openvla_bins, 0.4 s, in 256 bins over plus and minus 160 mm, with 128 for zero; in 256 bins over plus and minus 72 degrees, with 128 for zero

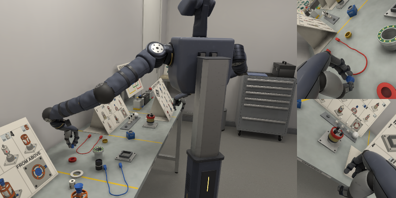R 217 74 1680, -3 96 27, -95 -11 29, 16, tips 15 25 124, 15 69 126, 7 43 74, -10 40 66, -21 39 60. L -411 244 1249, -2 97 26, -51 21 -83, 10, tips 15 -34 124, 24 -59 125, 6 -58 125, -10 -42 57, -22 -41 52. Base. Camera 632, 2 -96 -26

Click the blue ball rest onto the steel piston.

128 128 128 128 128 128 43 128 128 128 128 128 128 128 128 128 128 128 128 128 128 128 168 90 173 128 119 125 0 128 128 128 128 128 128 128 128 128 128 127 127 128 128 128 128 128 128
